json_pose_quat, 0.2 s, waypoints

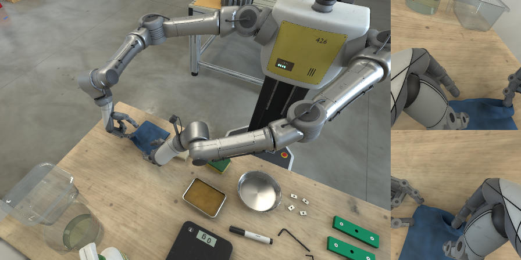R 592 -498 57, -39 64 -67, 81 -10 -57, 13, tips 15 30 134, 17 71 136, 6 48 80, -11 43 71. L 625 -405 33, -23 -77 -60, -97 12 22, 16, tips 15 -28 134, 17 -73 135, 7 -47 80, -11 -44 71. Camera 948 -49 759, -54 -26 -80, -44 90 1
{"right": {"position": [0.592, -0.498, 0.057], "rotation": [0.408, -0.742, -0.531, -0.030], "gripper": 0.013, "thumb": [0.015, 0.030, 0.134], "index": [0.017, 0.071, 0.136], "middle": [0.006, 0.048, 0.080], "ring": [-0.011, 0.043, 0.071]}, "left": {"position": [0.625, -0.405, 0.033], "rotation": [0.394, 0.628, -0.636, 0.214], "gripper": 0.016, "thumb": [0.015, -0.028, 0.134], "index": [0.017, -0.073, 0.135], "middle": [0.007, -0.047, 0.080], "ring": [-0.011, -0.044, 0.071]}}

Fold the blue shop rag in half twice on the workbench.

{"right": {"position": [0.592, -0.499, 0.057], "index": [0.016, 0.072, 0.136]}, "left": {"position": [0.622, -0.405, 0.034], "rotation": [0.393, 0.628, -0.635, 0.218], "gripper": 0.019, "thumb": [0.014, -0.025, 0.134], "index": [0.016, -0.076, 0.135], "ring": [-0.011, -0.043, 0.071]}}
